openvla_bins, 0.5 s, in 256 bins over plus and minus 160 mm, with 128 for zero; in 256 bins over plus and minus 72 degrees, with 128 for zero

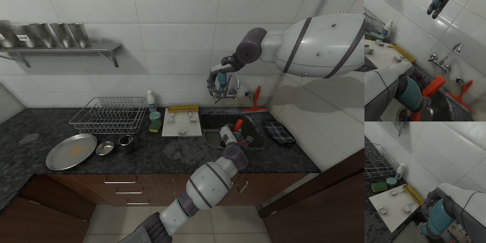R 176 -160 638, 0 74 67, -36 -63 69, 38, tips 21 29 153, 34 87 154, 9 87 154. L 331 54 751, 72 -13 69, 63 54 -56, 18, tips 21 -41 153, 33 -79 154, 5 -78 154. Base. Head 0 42. Camera 645, 0 -74 -67

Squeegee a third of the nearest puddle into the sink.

128 128 128 128 128 128 81 128 128 128 128 128 128 128 128 128 166 100 158 128 112 114 5 128 128 128 128 128 128 128 128 128 128 128 128 128 128
